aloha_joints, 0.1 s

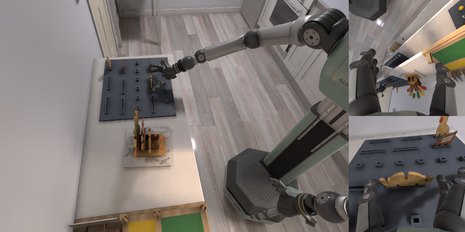R joints -17 52 10 67 -7 -4 148, 505 -759 58, 78 -37 -50, -43 -90 0, 126, tips 0 -76 145, 23 103 129, 0 74 147, -23 103 129. L joints 94 43 -110 112 -48 0 -9, 504 83 184, 10 -41 -91, 97 24 0, 126, tips 0 76 145, 23 -74 147, 0 -74 147, -23 -74 147. Torso joints 830. Base. Camera 909 57 954, -34 -48 -81, -85 53 4
[1.638, 0.752, -1.923, 1.955, -0.833, -0.002, -0.160, 1.00, 0.000, 0.076, 0.145, 0.023, -0.074, 0.147, 0.000, -0.074, 0.147, -0.023, -0.074, 0.147, -0.290, 0.901, 0.170, 1.168, -0.121, -0.067, 2.584, 1.00, 0.000, -0.076, 0.145, 0.023, 0.103, 0.129, 0.000, 0.074, 0.147, -0.023, 0.103, 0.129, 0.830, 0.000, 0.000, 0.000]

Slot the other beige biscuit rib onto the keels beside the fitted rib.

[1.638, 0.752, -1.923, 1.955, -0.833, -0.002, -0.160, 1.00, 0.000, 0.076, 0.145, 0.023, -0.074, 0.147, 0.000, -0.074, 0.147, -0.023, -0.074, 0.147, -0.263, 0.899, 0.157, 1.145, -0.124, -0.059, 2.575, 1.00, 0.000, -0.076, 0.145, 0.023, 0.103, 0.130, 0.000, 0.074, 0.147, -0.023, 0.104, 0.128, 0.830, 0.000, 0.000, 0.000]
